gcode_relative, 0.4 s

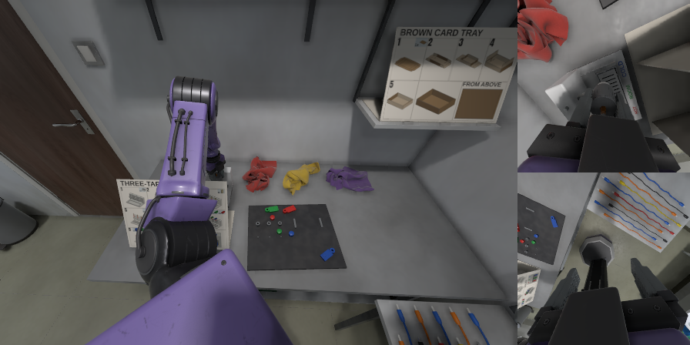R 392 -161 493, 0 0 -100, 0 -100 0, 94. L 301 661 140, 0 0 -100, -95 -31 0, 40. Base. Head 53 45. Camera 99 65 783, 42 56 -71, 80 -60 0

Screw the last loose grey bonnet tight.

T2 G91 G1 X0.0 Y0.0 Z0.0 A0.0 B0.0 C0.0 S54.0
